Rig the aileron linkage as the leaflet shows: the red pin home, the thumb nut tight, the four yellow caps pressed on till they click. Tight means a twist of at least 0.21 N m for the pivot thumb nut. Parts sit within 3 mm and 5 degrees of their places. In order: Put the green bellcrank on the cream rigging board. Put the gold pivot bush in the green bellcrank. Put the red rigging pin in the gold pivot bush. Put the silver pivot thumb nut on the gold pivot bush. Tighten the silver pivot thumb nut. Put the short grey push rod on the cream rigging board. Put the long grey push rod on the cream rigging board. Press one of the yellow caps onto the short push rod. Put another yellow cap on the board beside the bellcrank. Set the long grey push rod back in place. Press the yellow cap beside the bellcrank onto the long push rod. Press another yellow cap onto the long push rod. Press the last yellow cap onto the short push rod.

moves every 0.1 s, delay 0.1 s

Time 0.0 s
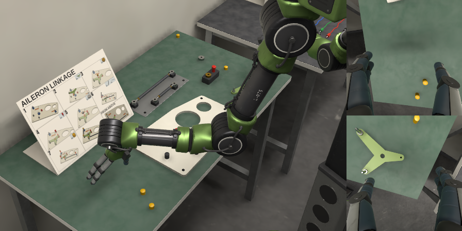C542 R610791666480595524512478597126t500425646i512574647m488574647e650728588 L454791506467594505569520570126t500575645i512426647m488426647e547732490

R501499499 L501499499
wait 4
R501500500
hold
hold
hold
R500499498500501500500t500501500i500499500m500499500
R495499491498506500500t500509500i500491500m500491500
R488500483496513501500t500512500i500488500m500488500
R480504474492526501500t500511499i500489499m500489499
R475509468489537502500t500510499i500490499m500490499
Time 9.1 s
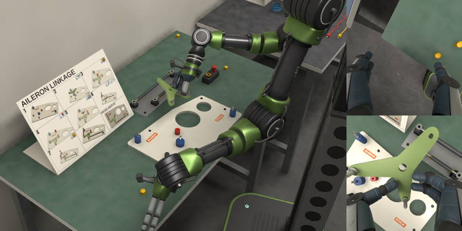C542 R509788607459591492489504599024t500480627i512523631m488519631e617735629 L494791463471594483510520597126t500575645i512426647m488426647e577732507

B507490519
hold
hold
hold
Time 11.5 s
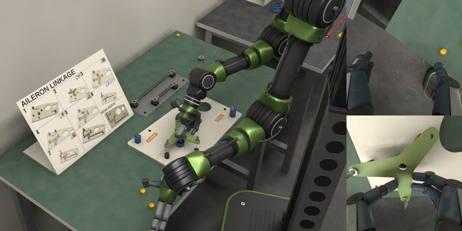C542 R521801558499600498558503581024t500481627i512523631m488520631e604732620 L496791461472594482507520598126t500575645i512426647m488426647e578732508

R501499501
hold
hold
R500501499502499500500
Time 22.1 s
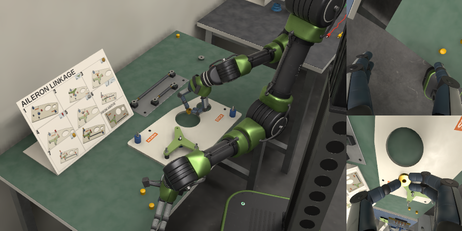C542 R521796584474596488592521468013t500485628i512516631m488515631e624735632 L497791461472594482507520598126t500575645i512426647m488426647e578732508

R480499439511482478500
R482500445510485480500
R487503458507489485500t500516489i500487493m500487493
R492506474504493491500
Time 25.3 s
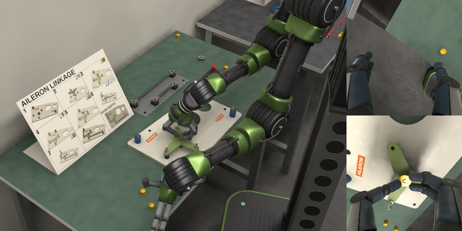C542 R514805561500600500600500490013t500486628i512517631m488516631e598729612 L497791461472594482507520598126t500575645i512426647m488426647e578732508

hold
R500496501
R501492501
R501489501500500501500
R502487501
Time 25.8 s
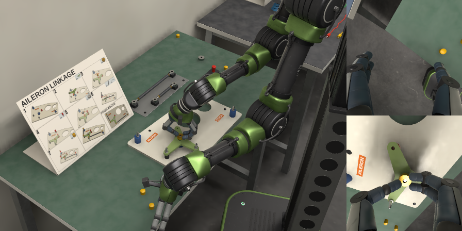C542 R514803561500600500600500490013t500486628i512517631m488516631e599730612 L496791461472594482507520598126t500575645i512426647m488426647e578732508

R502486501t500514491i500486492m500486492
R502487502
R502491501
hold
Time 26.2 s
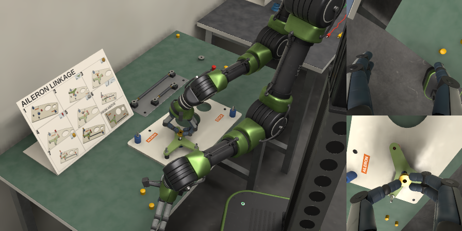C542 R514799562499600500600501490013t500486628i512517631m488516631e600730613 L496791461472594482507520598126t500575645i512426647m488426647e578732508

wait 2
R501499501
hold
R502499502
R502499502
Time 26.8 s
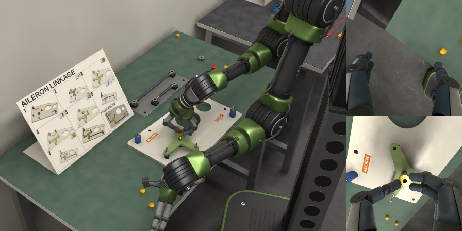C542 R514799562499600500600501490013t500486628i512517631m488516631e600730613 L496791461472594482507520598126t500575645i512426647m488426647e578732508

hold
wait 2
R501500500500501500500
R501502499
R501504499
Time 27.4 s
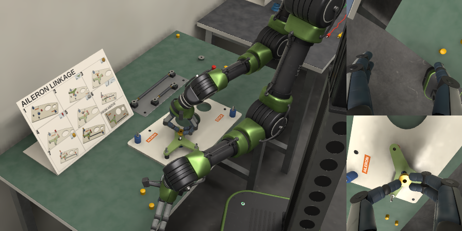C542 R515799562499600500599501490013t500486628i512517631m488516631e600730613 L496791461472594482507520598126t500575645i512426647m488426647e578732508

R501505500
R501506501
R501506501
R501507501
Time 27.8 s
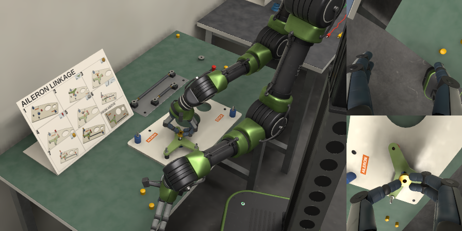C542 R515801561499600500599501489013t500486628i512517631m488516631e599730612 L496791461472594482507520598126t500575645i512426647m488426647e578732508

R501506501
R501506501
R500505501
hold
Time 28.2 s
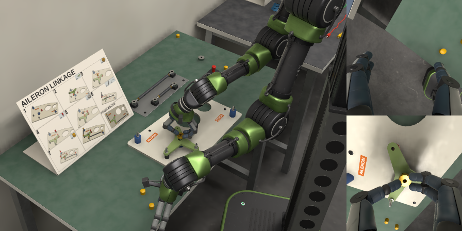C542 R514804561499600500599501489013t500486628i512517631m488516631e599730612 L496791461472594482507520598126t500575645i512426647m488426647e578732508

R500504502
R500506502
R500507501
R501506501
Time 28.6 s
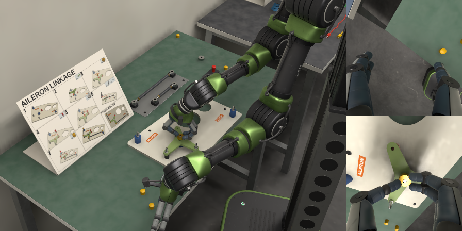C542 R514805561499600500599501489013t500486628i512517631m488516631e598729612 L497791461472594482507520598126t500575645i512426647m488426647e578732508

R502507501
R502508501
hold
R500500501
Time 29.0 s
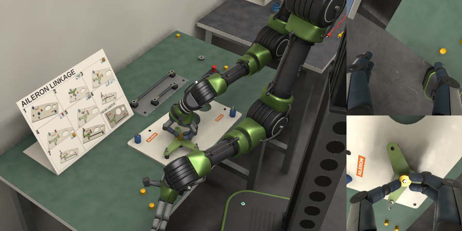C542 R514805561499600500599501489013t500486628i512517630m488516630e598729612 L497791461472594482507520598126t500575645i512426647m488426647e578732508

hold
hold
hold
hold
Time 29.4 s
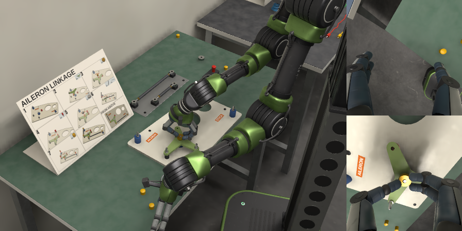C542 R514805561499600500599501489013t500486628i512517630m488516630e598730612 L496791461472594482507520598126t500575645i512426647m488426647e578732508

hold
R500496502
R500492503
R500489503
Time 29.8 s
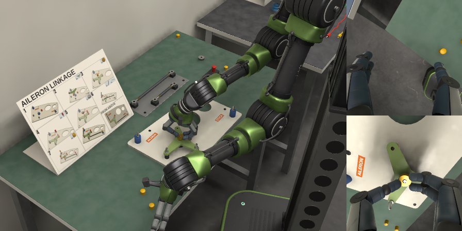C542 R514805561499600500599501489013t500486628i512517630m488516631e598730612 L496791461472594482507520598126t500575645i512426647m488426647e578732508

R501487503501499501500
R501486502
R501487502
R501490502
